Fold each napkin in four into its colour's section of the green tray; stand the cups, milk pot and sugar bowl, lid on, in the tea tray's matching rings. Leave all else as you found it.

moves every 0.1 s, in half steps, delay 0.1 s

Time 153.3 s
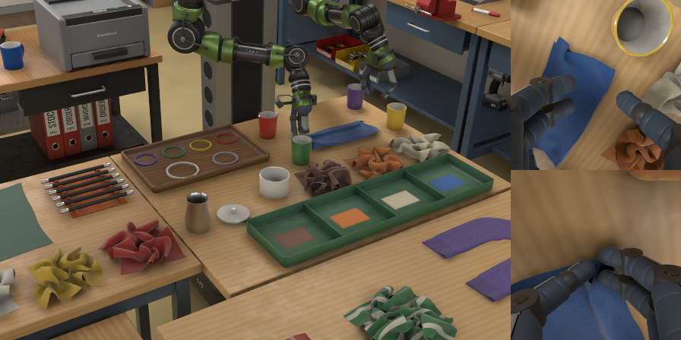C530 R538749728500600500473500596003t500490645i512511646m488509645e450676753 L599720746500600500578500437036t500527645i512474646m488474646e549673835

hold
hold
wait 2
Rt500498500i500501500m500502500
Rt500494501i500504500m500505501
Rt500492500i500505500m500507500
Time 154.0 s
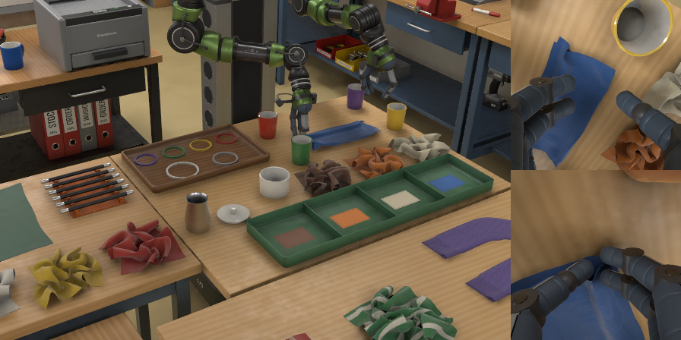C530 R538748728500600500473500596005t500489645i512513647m488510646e449676753 L599720746500600500578500437036t500527645i512474646m488474646e549673835

Rt500493500m500506500
Rt500496500i500503500m500504500
hold
hold
R500490500500498500500t500496500i500504500m500504500 L498500500500496500500
R500480500t500492500i500508500m500509500 L496502500498492500500
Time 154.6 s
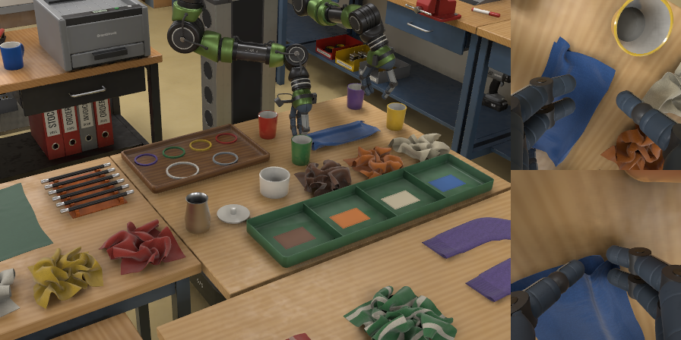C530 R538748728500600500473500596019t500481645i512518647m488517646e449676753 L599720746500600500578500437036t500527645i512474646m488474646e549673835

R498464500m500508500 L492504501498484500500
R498452500 L488506501500478500500
R496442498 L484510500500470500500
R494436497500500498500 L481512496500466498500
R489436491498500498500 L477516495500464498500
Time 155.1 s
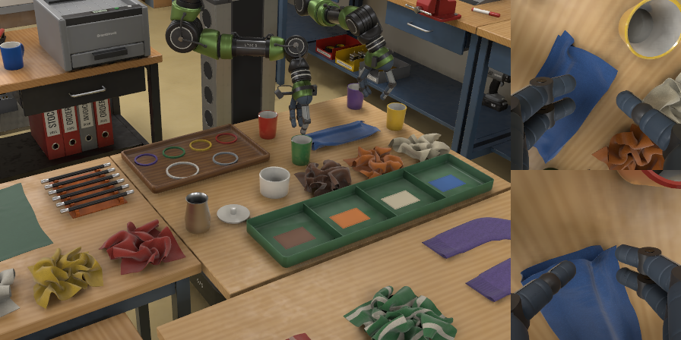C530 R538740728500600500472500596035t500473645i512526647m488526646e448676753 L597721746500600500586500448036t500527645i512474646m488474646e551674836

R482436486496500496500 L475518493500464500500
R478438480494500497500 L473520491500462500500
R471440477494500497500 L473522489500462500500
R468444471494500497500 L470522487500462500500
R464450468494500497500 L470524487500462500500
